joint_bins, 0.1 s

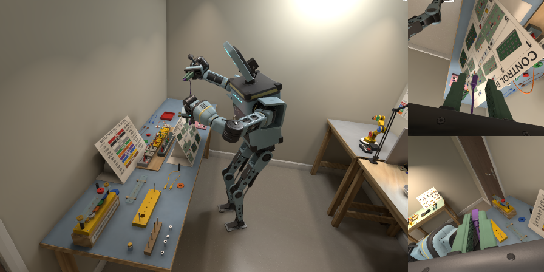R joints 122 23 -70 103 64 -50 -121, 516 75 623, 62 75 -24, 71 -67 -23, 11. L joints 103 35 -75 95 111 -80 -45, 477 74 338, -14 -51 -85, 97 -26 0, 32. Torso joints 476. Base. Camera 758 1384 995, -24 -83 -49, -97 24 8

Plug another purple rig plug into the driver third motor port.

128 128 128 128 128 128 128 0 128 128 128 128 128 128 128 74 128 128 128 128
